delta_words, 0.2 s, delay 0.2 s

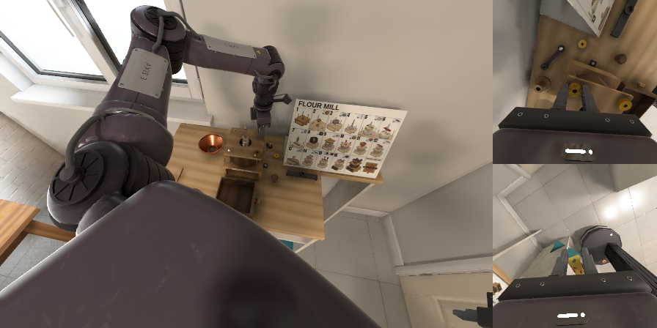R 459 506 -73, 0 100 0, -54 0 -84, 26. L 60 545 532, 0 100 0, 8 0 -100, 25. Base. Head 43 56. Camera 718, 0 83 56, 100 0 0

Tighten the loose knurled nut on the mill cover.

R right 0 L right 1 cw 47 close 14 B500500500
